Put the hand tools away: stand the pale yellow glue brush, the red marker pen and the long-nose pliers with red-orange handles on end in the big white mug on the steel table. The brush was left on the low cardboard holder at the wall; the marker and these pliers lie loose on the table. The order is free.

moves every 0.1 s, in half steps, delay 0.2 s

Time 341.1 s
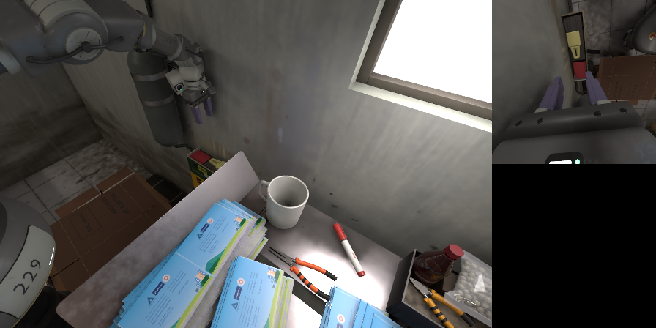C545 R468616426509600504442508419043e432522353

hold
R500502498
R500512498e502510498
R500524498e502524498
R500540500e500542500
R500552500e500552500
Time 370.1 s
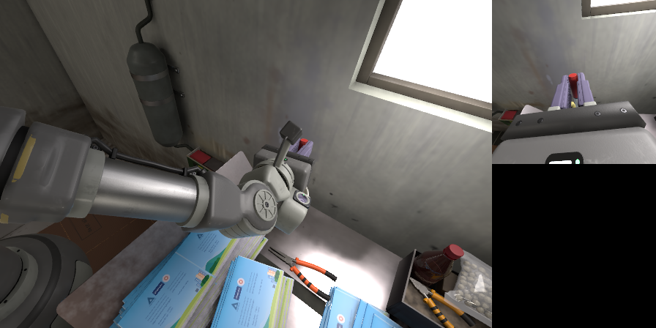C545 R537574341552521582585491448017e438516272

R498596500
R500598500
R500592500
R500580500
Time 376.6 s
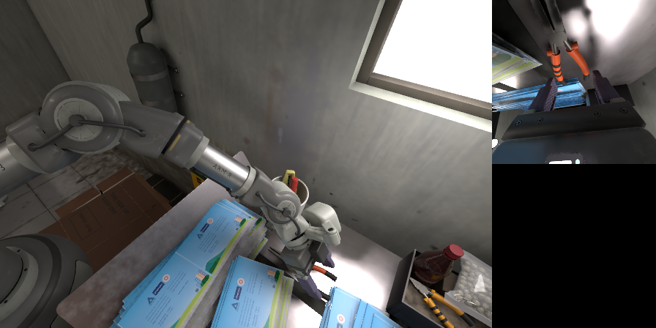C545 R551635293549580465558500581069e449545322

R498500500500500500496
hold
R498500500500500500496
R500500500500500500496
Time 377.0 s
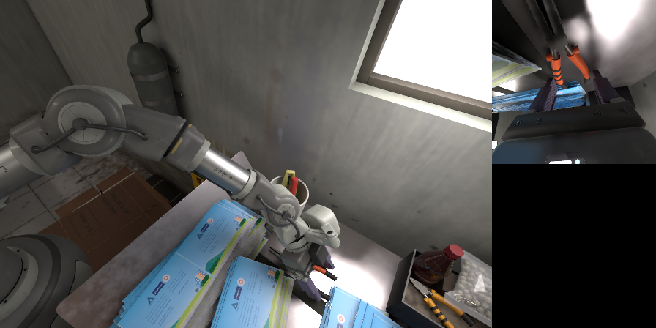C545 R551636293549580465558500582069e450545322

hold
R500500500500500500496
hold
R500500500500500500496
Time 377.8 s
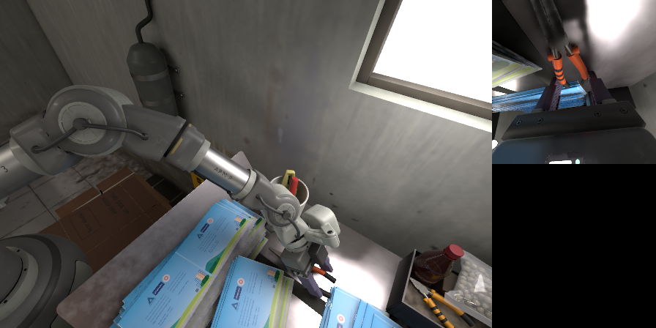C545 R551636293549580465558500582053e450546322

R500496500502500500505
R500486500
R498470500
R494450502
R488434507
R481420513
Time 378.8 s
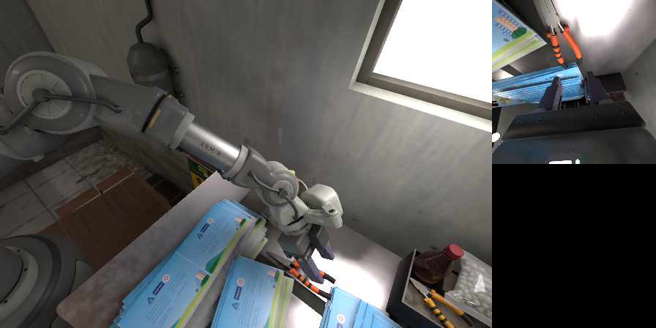C545 R547619295550580466558499582048e444535322

R433424544500500502496
R433430544
R438434540500502500496
R456444529
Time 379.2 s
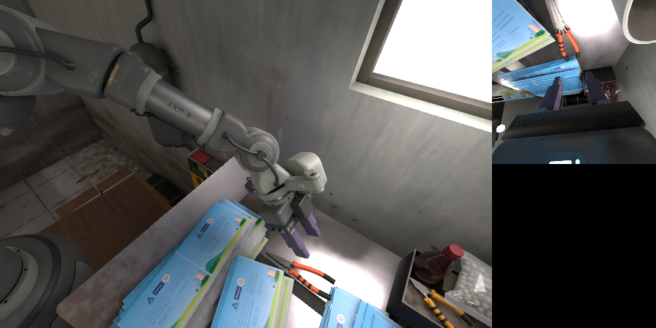C545 R537605302550580466557500582044e433523325

R471454518500502502496
R487472509498500502496
R494486504498500502496
R498496502500500500496
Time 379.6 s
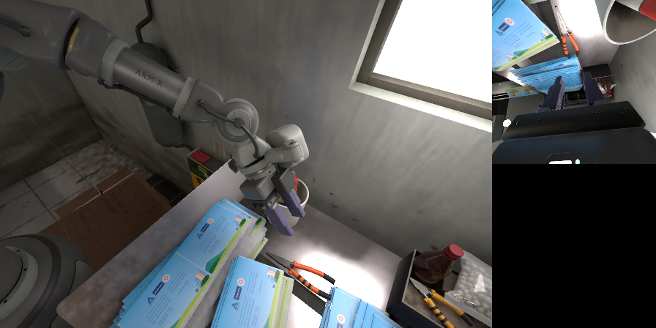C545 R530595307549580466558499582036e423515327

R500500500500500500496
R500500500500500500496
R500500500500500500496
R500500500500500500496
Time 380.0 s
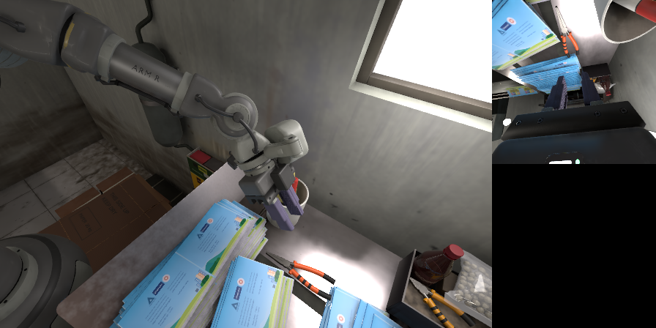C545 R530594308549580465557500582028e422515327

R500500498500500500496
R498500498500500500496
R500500500500500500496
R500498500500500500496
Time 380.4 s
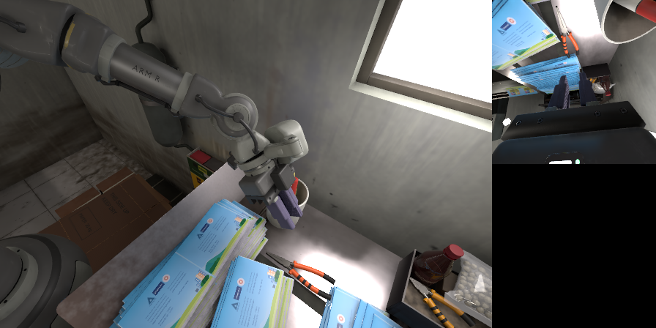C545 R530594308549580465557500582020e422515327

R500498500500500500496
R500498500500500500496
R498500500500500500496
R500500500500500500497
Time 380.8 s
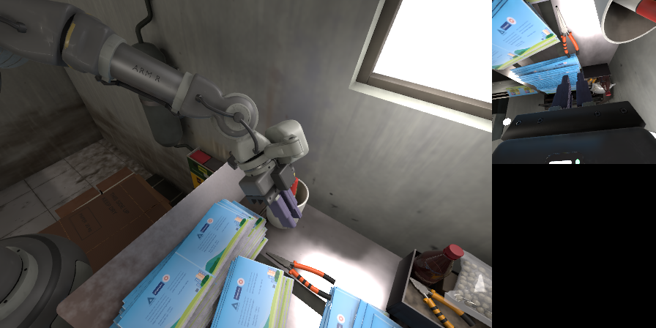C545 R530594308549580465557500582012e422515327

R500500500500500500497
hold
R504504496500500500540
R513514489500500500540
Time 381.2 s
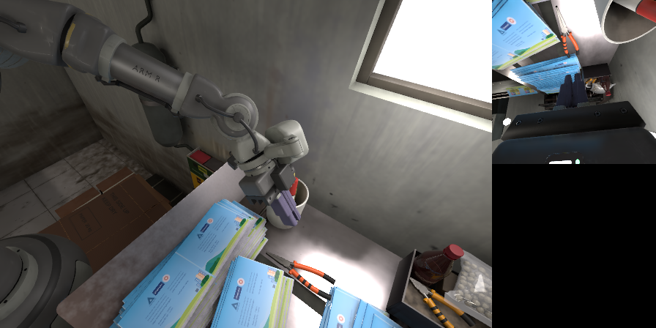C545 R530594308549580465557500582005e423515327

R527530478500498500540
R546550465500496500540
R557566456500494498531
R561578452500494498500
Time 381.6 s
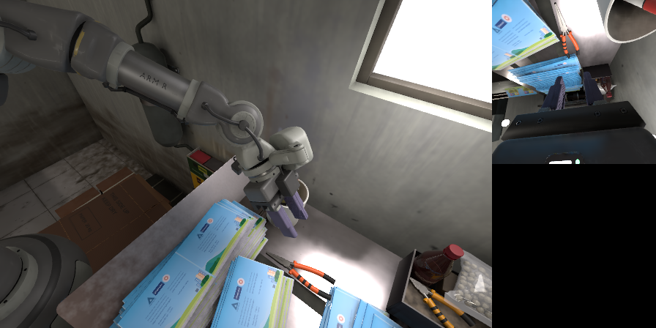C545 R532598306549580465557500582045e425516327

R557582454500494498500
R551586459500494498500
R544584465500492498500
R534570474
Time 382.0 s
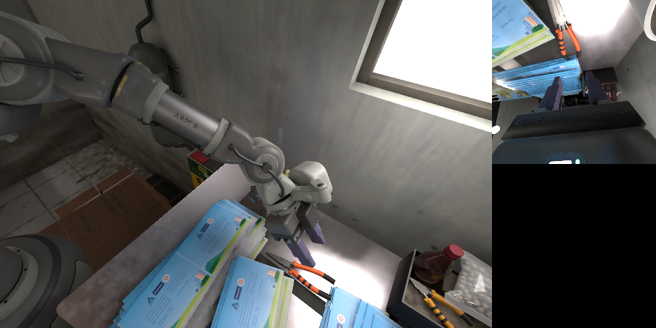C545 R543611297550580467555501584049e436525323

R523548484
R513524491500498498500
hold
hold
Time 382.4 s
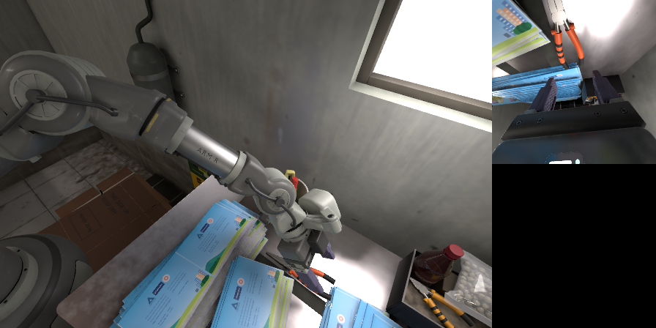C545 R549623293552579468552500585068e444534320

hold
hold
R506514498
R514530493
R521548487
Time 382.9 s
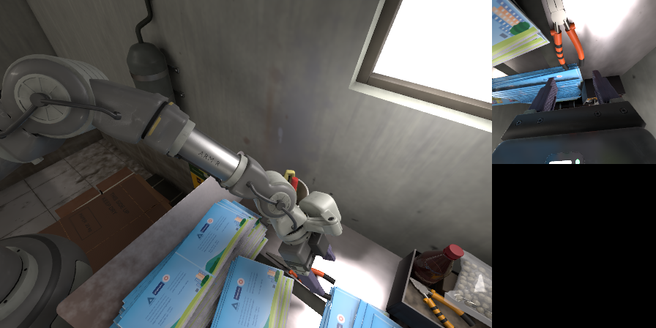C545 R549624293552579468552500586068e445535320

R523556486
R519548489
R512538493
R504520496
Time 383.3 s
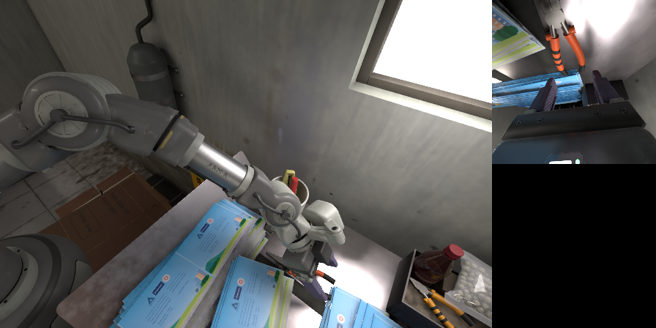C545 R552630291552579468552500586068e449541318

R500510498
hold
R500500500500500498495
hold
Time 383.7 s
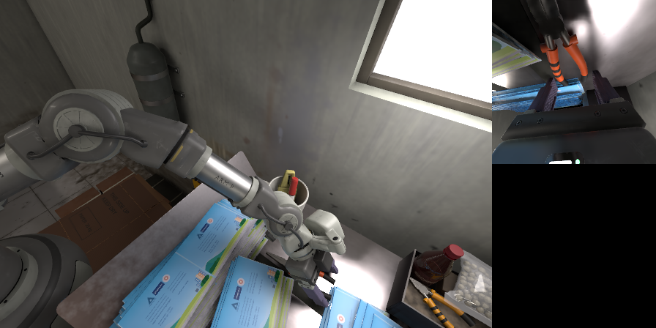C545 R554636290552579468552500586068e451545318

hold
hold
R500500500500500500495
hold
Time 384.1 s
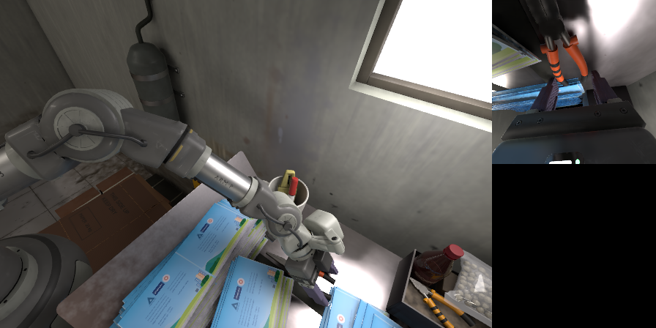C545 R553636290553579468552500586063e451545318

R500500500500500500495
hold
R500500500502500500495
hold
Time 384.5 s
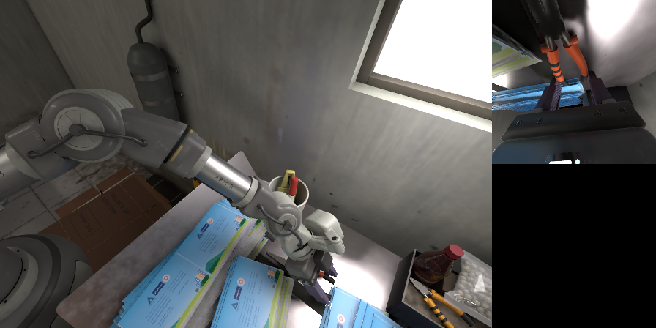C545 R553636290553579468552500586054e451545318

hold
R496496504500500500505
R492492507
R490480507
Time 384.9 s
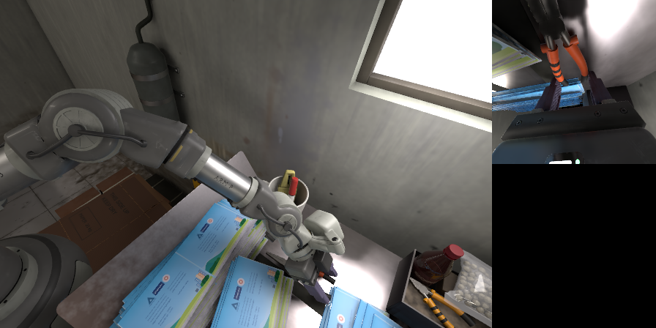C545 R553636290553579468552500586053e451545318

R492466503
R490450505
R486436507
R479424513
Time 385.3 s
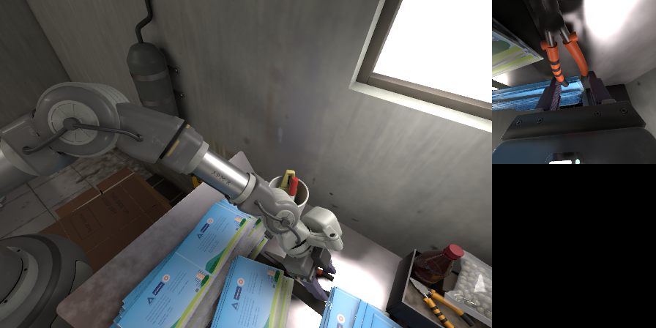C545 R552633291553579468552500586053e450542319

R471416516
R459412525
R448412529
R436416536
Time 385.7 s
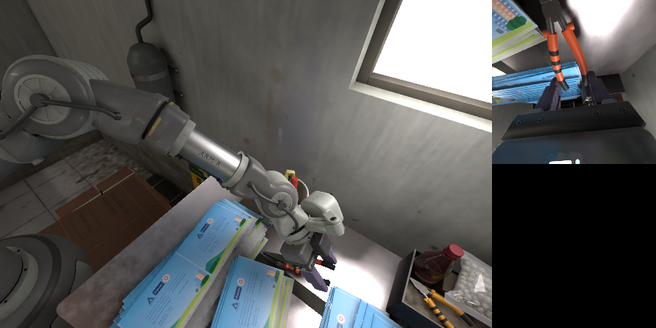C545 R549621293553579468552500586053e444533319

R428420541
R427424543
R428428541
R444436532
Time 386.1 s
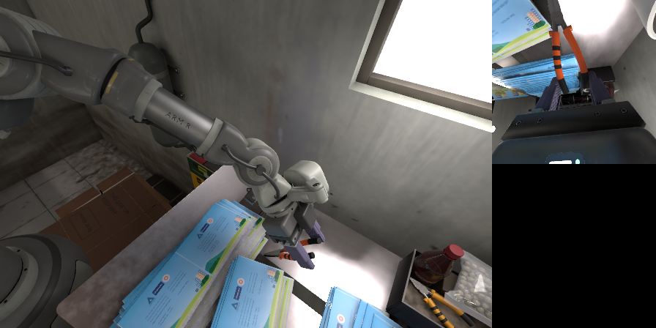C545 R539606299553578469552499586053e433521323

R459446523
R479466511
hold
R498496500
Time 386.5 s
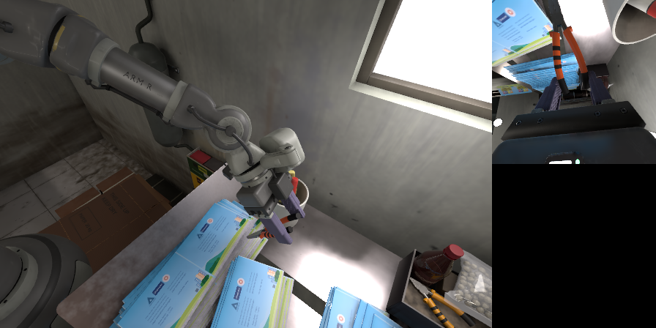C545 R529595305553579468552500586053e421512325

R500498500
hold
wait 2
R500480506500496494500
R503460514497490488500
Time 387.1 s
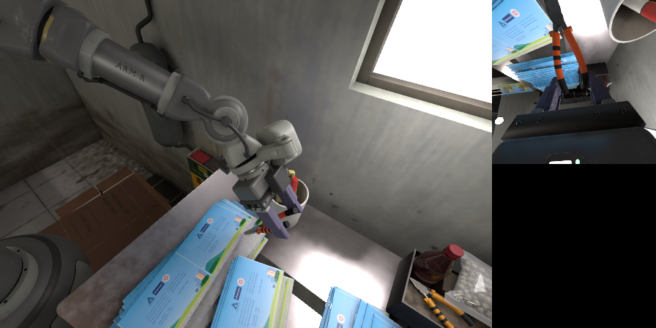C545 R528593306553579468552500586053e419511325

R506432524494484476500
R508414532492480470500
R511404541494476464500
R511404549494476462500
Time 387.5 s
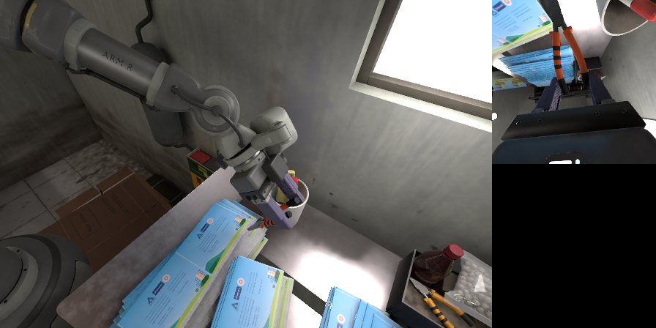C545 R529585308562573470546497589053e416509326

R512414559491476460500
R513426573491476460500
R511440585492476462500
R512450591492476462500
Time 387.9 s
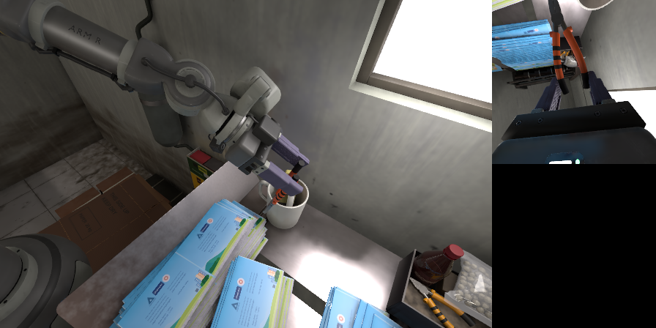C545 R531569317580556478531493595053e406506330

R509462582492480468500
R506474566494484474500
R502484538
R501492516
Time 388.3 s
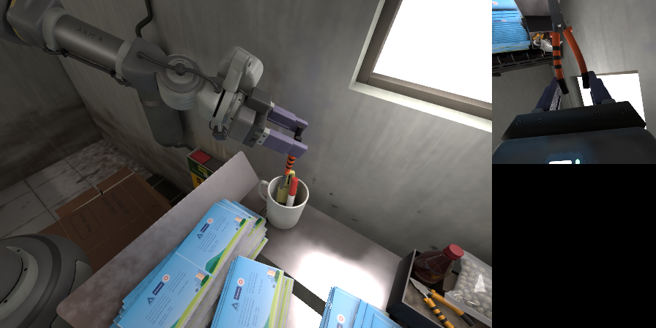C545 R533561332592537487516493598053e398513343

hold
hold
hold
R500518498
R500538498
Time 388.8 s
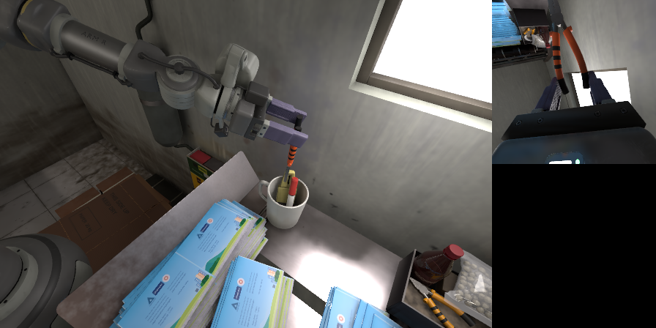C545 R533560336594533490514493599053e397517348

R500564500
R498578500
R498588498
R498590498
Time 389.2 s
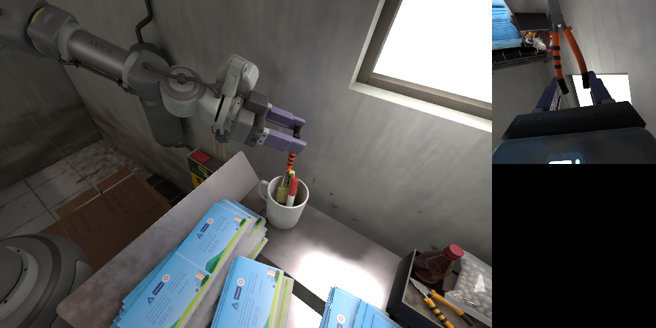C545 R533565336594533490513492599053e398520351

R500592498498500500500
R500590500
R498582500e513576539
R498572500e510568531
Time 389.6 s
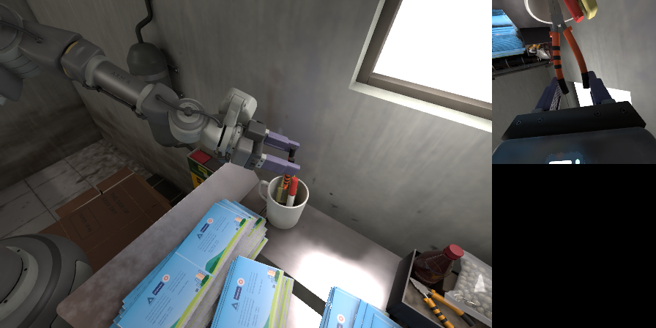C545 R533581335594533490513493599053e401531358

R498554500
R500540500500500500514
R500522500500500500513
hold
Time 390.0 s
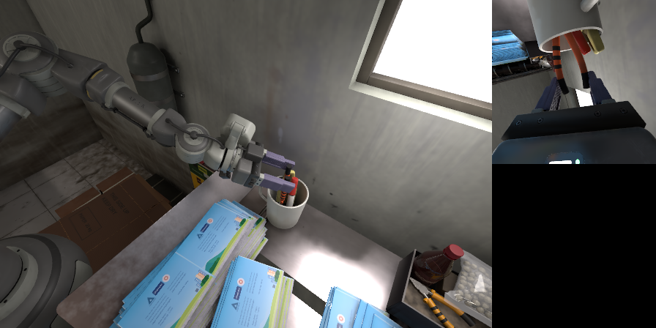C545 R533594335594533490513493599053e403544364

R498500500
hold
hold
hold
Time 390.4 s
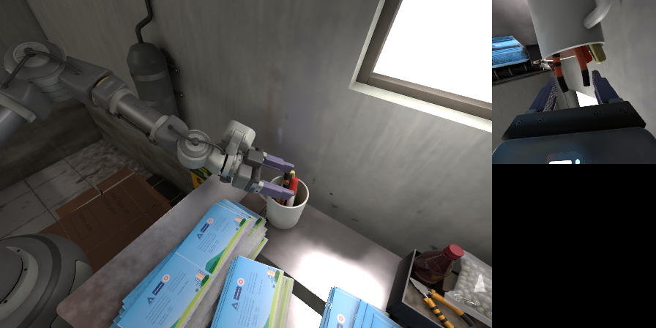C545 R533597335594533490513493599067e403546365

hold
hold
hold
hold
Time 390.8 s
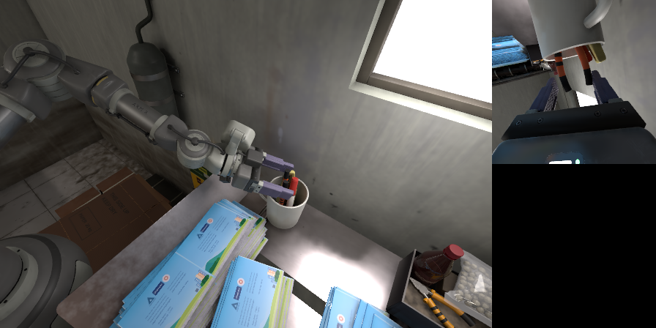C545 R533597335594533490513493599066e403546365

R492484501
R482464501
R466438502
R452422503
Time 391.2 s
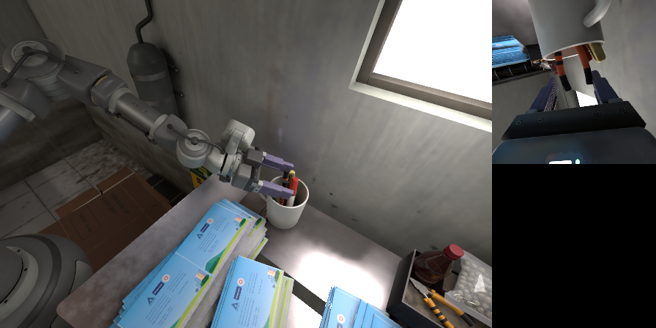C545 R533596336594533490513493599066e403546365

R434424506
R420436507
R422460507
R436478506
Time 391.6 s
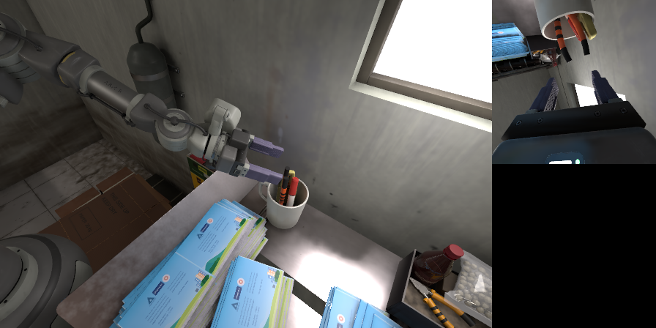C545 R524583337594533490513493599066e394534362

R464492502
R484496501
hold
hold
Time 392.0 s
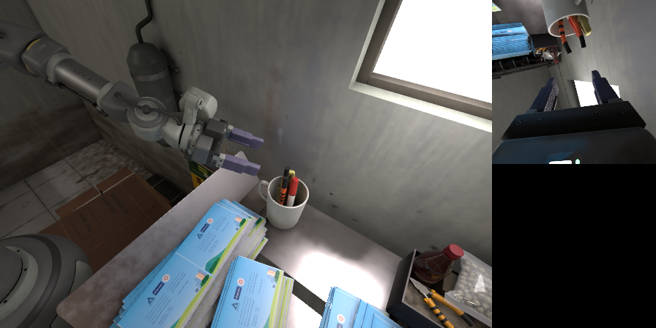C545 R513579338594532490513493599066e382529361

hold
hold
hold
hold
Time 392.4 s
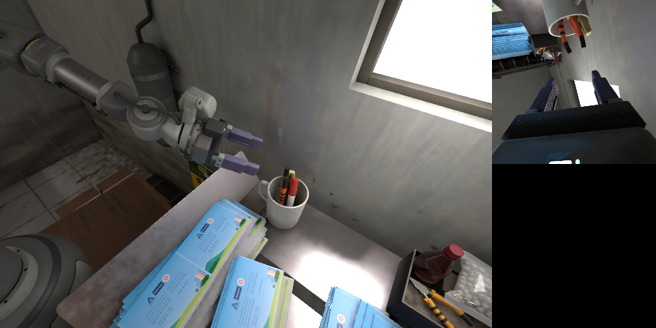C545 R513579338594533490513493599066e381529361

hold
hold
hold
hold
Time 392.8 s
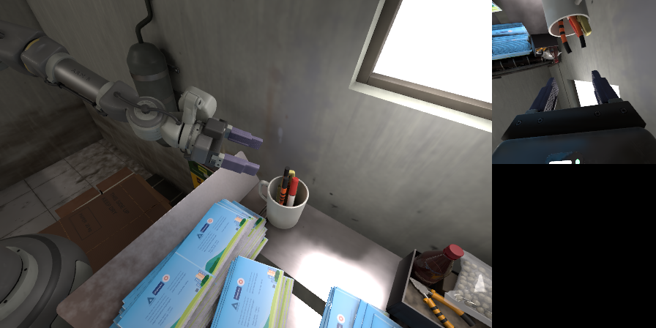C545 R513579338594533490513493599066e381529361

done
